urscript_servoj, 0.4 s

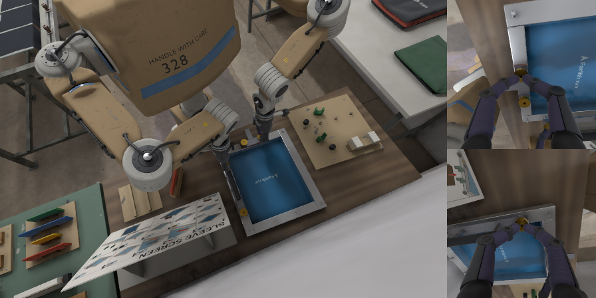R joints 80 6 -103 104 -80 -16 45, 295 -90 77, 4 0 -100, -80 60 -4, 5, tips 0 -11 146, 0 11 146. L joints 89 2 -117 100 -64 -5 -21, 308 88 71, 1 0 -100, 89 -46 0, 4, tips 0 9 145, 0 -11 146. Torso joints 629. Base. Camera 541 -252 836, -35 23 -91, 67 74 -7
servoj([1.3943, 0.0999, -1.7911, 1.8074, -1.3902, -0.2733, 0.7842]) # right
rq_move(244) # right
set_thumb([0.000, -0.011, 0.146]) # right
set_index([0.000, 0.011, 0.146]) # right
servoj([1.5616, 0.0368, -2.0344, 1.7395, -1.1150, -0.0931, -0.3635]) # left
rq_move(247) # left
set_thumb([0.000, 0.009, 0.145]) # left
set_index([0.000, -0.011, 0.146]) # left
set_torso([0.629])
set_base([0.000, 0.000, 0.0000])

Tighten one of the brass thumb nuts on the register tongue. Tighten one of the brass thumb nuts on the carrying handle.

servoj([1.3255, 0.0774, -1.7197, 1.7221, -1.4828, -0.2903, 1.6579]) # right
rq_move(245) # right
set_thumb([0.000, -0.012, 0.146]) # right
set_index([0.000, 0.011, 0.147]) # right
servoj([1.6248, -0.0083, -2.1613, 1.7432, -0.9771, -0.0471, -1.2454]) # left
rq_move(240) # left
set_thumb([0.000, 0.013, 0.147]) # left
set_index([0.000, -0.011, 0.148]) # left
set_torso([0.628])
set_base([0.000, 0.000, -0.0001])
